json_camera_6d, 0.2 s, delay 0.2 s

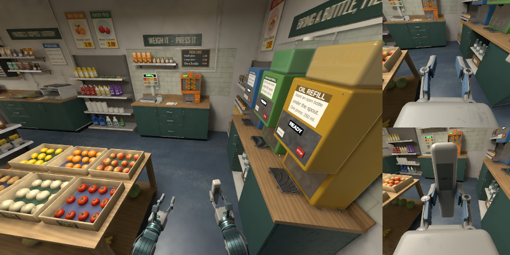R 128 344 663, -17 -47 87, 99 -8 15, 39. L -123 375 671, 24 -37 90, 97 17 -19, 44. Base. Head 0 29. Camera 862, 0 -88 -48
{"right": {"position": [0.128, 0.344, 0.663], "rotation": [0.000, -0.879, -0.477, 0.986, -0.081, 0.149], "gripper": 0.039}, "left": {"position": [-0.123, 0.375, 0.671], "rotation": [0.080, -0.912, -0.401, 0.968, 0.167, -0.188], "gripper": 0.044}, "base": [0.000, 0.000, 0.000], "head": [-0.001, 0.497]}

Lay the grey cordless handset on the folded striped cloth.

{"right": {"position": [0.129, 0.344, 0.663], "rotation": [0.000, -0.878, -0.478, 0.986, -0.080, 0.149], "gripper": 0.030}, "left": {"position": [-0.122, 0.375, 0.671], "rotation": [0.079, -0.912, -0.402, 0.968, 0.167, -0.188], "gripper": 0.044}, "base": [0.118, 0.003, -0.008], "head": [0.000, 0.497]}
